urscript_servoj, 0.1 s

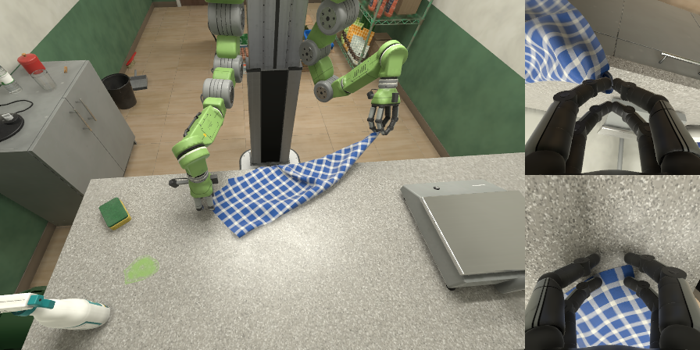R joints 11 20 61 24 131 130 -64, 607 -308 17, 0 -3 -100, -99 -10 0, 30, tips 18 -23 146, 18 23 146, -18 23 147, -18 -23 147. L joints 39 -24 50 119 135 157 12, 408 351 110, 55 0 -84, -19 97 -12, 0, tips 18 5 147, 18 -9 147, -18 -5 148, -18 5 148. Torso joints 703. Camera 1028 -150 741, -58 5 -81, 8 100 0
servoj([0.1947, 0.3486, 1.0593, 0.4103, 2.2918, 2.2725, -1.1248]) # right
rq_move(195) # right
set_thumb([0.018, -0.023, 0.146]) # right
set_index([0.018, 0.023, 0.146]) # right
set_middle([-0.018, 0.023, 0.147]) # right
set_ring([-0.018, -0.023, 0.147]) # right
servoj([0.6801, -0.4176, 0.8753, 2.0766, 2.3492, 2.7416, 0.2036]) # left
rq_move(255) # left
set_thumb([0.018, 0.005, 0.147]) # left
set_index([0.018, -0.009, 0.147]) # left
set_middle([-0.018, -0.005, 0.148]) # left
set_ring([-0.018, 0.005, 0.148]) # left
set_torso([0.703])

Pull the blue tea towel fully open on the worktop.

servoj([0.1939, 0.3499, 1.0253, 0.4421, 2.2895, 2.2727, -1.1248]) # right
set_thumb([0.018, -0.022, 0.146]) # right
set_middle([-0.018, 0.025, 0.147]) # right
set_ring([-0.018, -0.024, 0.147]) # right
servoj([0.5959, -0.3533, 0.9264, 1.9878, 2.3060, 2.7358, 0.2508]) # left
set_thumb([0.018, -0.007, 0.140]) # left
set_index([0.018, 0.010, 0.138]) # left
set_middle([-0.018, 0.016, 0.137]) # left
set_ring([-0.018, -0.016, 0.137]) # left
set_torso([0.707])
